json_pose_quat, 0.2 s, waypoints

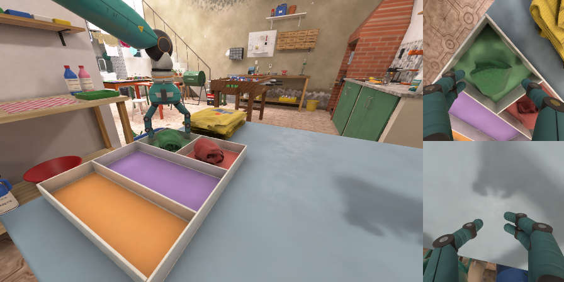R 435 -160 123, -1 0 -100, 35 -94 -1, 36, tips 0 -27 145, 12 26 147, -12 26 146. L 528 384 62, 0 0 -100, 66 -75 0, 99, tips 0 59 146, 12 -57 147, -12 -58 147. Base. Head 29 26. Camera 189 44 246, 79 43 -44, 48 -88 0
{"right": {"position": [0.435, -0.160, 0.123], "rotation": [0.002, -0.984, -0.177, 0.003], "gripper": 0.036, "thumb": [0.000, -0.027, 0.145], "index": [0.012, 0.026, 0.147], "middle": [-0.012, 0.026, 0.146]}, "left": {"position": [0.528, 0.384, 0.062], "rotation": [0.001, 0.937, 0.350, -0.001], "gripper": 0.099, "thumb": [0.000, 0.059, 0.146], "index": [0.012, -0.057, 0.147], "middle": [-0.012, -0.058, 0.147]}, "base": [0.000, 0.000, 0.000], "head": [0.498, 0.452]}

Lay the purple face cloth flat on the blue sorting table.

{"right": {"index": [0.012, 0.026, 0.146], "middle": [-0.012, 0.025, 0.147]}, "left": {"position": [0.530, 0.388, 0.082], "gripper": 0.100, "index": [0.012, -0.058, 0.147]}}
